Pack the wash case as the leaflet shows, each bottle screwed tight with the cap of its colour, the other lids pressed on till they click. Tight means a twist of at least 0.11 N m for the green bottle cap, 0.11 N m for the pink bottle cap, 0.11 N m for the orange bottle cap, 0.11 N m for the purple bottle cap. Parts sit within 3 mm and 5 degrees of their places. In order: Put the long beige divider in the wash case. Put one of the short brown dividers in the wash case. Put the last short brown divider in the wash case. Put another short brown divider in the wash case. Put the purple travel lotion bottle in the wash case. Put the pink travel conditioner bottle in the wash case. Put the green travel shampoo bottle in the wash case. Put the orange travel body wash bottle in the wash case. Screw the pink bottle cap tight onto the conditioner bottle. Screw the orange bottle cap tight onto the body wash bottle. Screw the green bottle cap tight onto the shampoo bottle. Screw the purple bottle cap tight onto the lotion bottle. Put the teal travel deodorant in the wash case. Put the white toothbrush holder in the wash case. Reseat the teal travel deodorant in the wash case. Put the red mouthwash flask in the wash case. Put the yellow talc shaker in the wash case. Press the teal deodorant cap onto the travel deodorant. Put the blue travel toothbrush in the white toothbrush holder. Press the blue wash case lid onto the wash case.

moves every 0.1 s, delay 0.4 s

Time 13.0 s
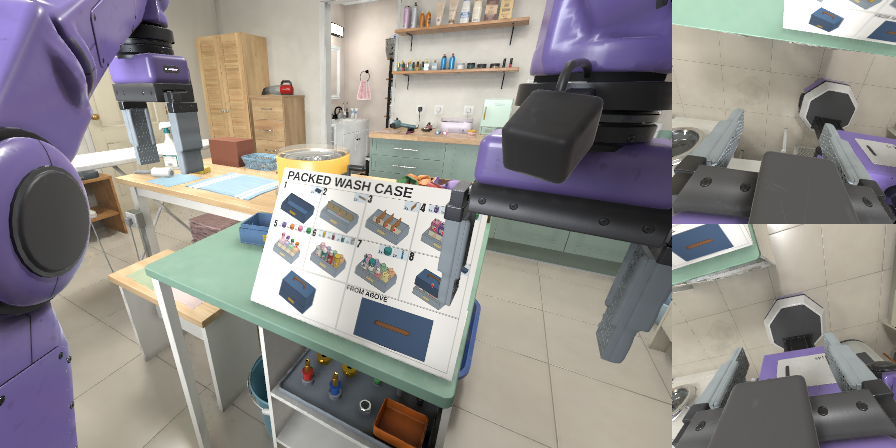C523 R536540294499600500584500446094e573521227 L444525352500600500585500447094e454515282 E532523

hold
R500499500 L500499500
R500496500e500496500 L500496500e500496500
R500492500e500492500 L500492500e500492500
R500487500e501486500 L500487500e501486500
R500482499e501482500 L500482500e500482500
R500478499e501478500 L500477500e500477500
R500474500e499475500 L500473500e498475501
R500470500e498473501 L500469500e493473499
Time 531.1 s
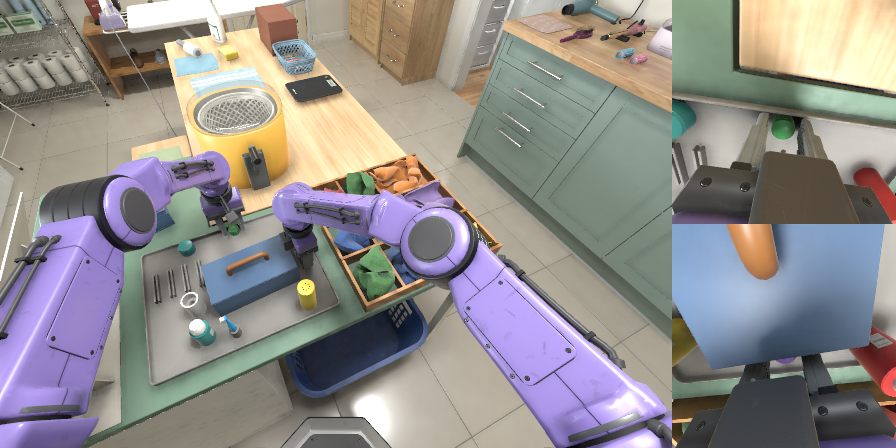C552 R481672353500600500453500588039e537581301 L430672377500600500592500539038e431571306 E500552

R500501500 L500500499
R500502500 L501500498500498500500
L501500498500498500500
R500502500 L501501498500498500500
R500503500 L501502499
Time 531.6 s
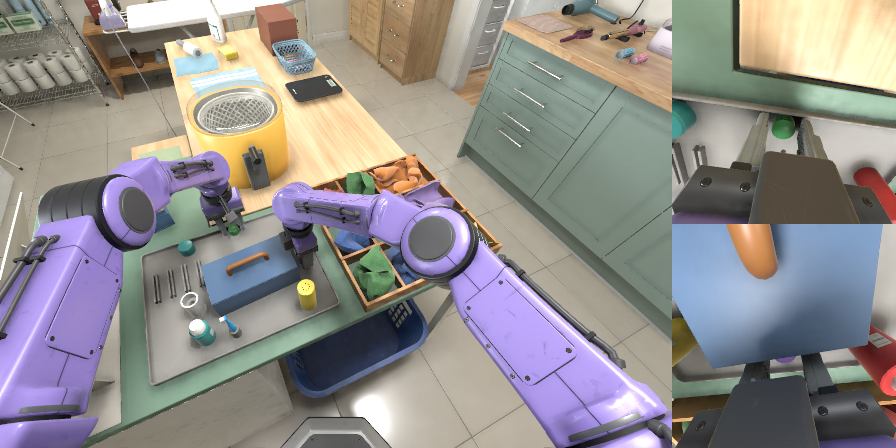C552 R481671353500600500453500588039e537581301 L430672377500600500592500540038e431571306 E500552

R500503500 L501504499
R501503500 L500505499
R501502500 L500505500
L500504500
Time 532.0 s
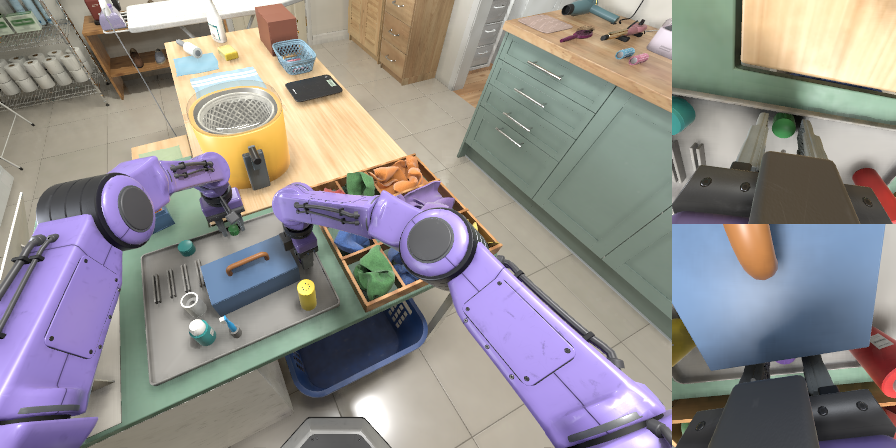C552 R481672353500600500453500588039e536582301 L430672376500600500591500542038e431571306 E500552

R500501500
hold
hold
hold
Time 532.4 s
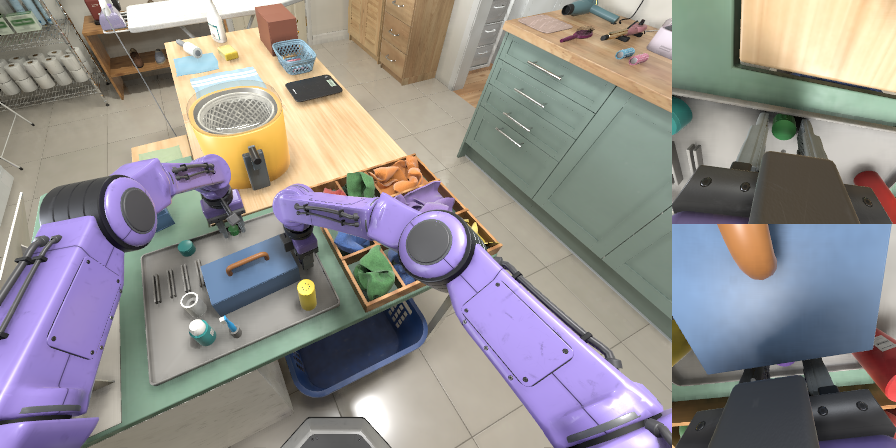C552 R481673353500600500453500588039e536583301 L430673376500600500591500542038e431572306 E500552

R500500499500500500460 L500500500500500500462
hold
hold
hold
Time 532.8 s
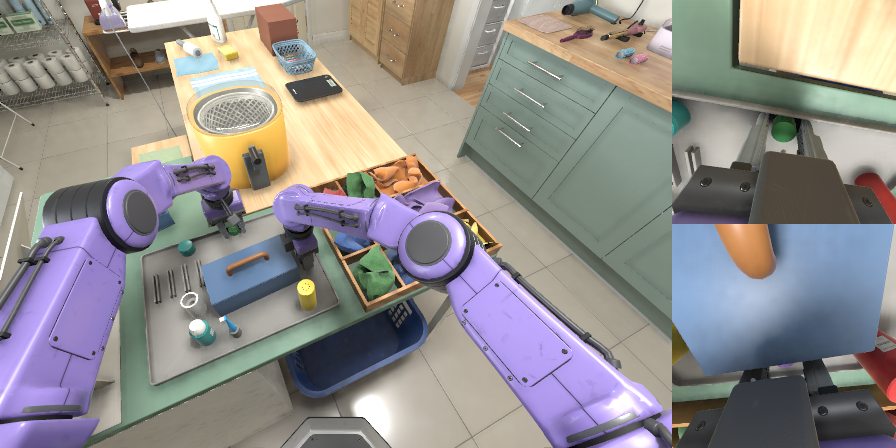C552 R481673353500600500453500588039e536583301 L430674376500600500591500542038e431572306 E500552

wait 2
R500492501 L501495499
R500484501500501500500 L501490499
R500471501 L501482499
R500462500500502500500 L500477498
